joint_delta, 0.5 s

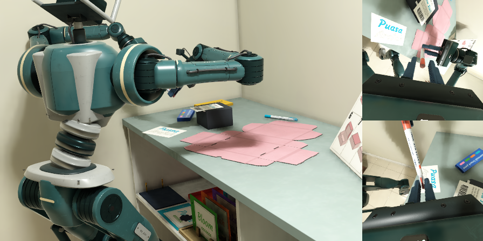R joints 85 48 -83 111 112 -55 -35, 427 -42 965, 0 71 -70, 100 1 1, 11. L joints 116 48 -105 110 135 -51 49, 424 52 1050, 1 -71 -71, 0 -71 71, 32. Torso joints 331. Base. Camera -1076 -1148 1338, 79 56 -25, 56 -82 -8

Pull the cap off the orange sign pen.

R500500500500500500500489 L468455487500465557520500 B500500500
